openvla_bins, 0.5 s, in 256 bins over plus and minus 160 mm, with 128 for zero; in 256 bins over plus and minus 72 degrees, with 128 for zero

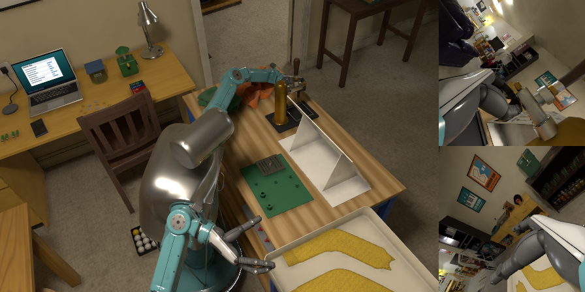R 112 243 869, 97 -22 5, 22 87 -43, 96, tips 15 -12 123, 21 106 124, 4 106 125. L 378 -268 1632, 0 62 -78, -99 9 7, 6, tips 16 -30 124, 17 -59 123, 7 -43 71. Base. Camera 1223, -11 -67 -73

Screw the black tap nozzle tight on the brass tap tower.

128 128 128 128 128 128 255 128 128 128 128 128 128 128 128 128 127 126 128 125 113 111 0 128 127 128 128 129 128 128 128 125 128 128 128
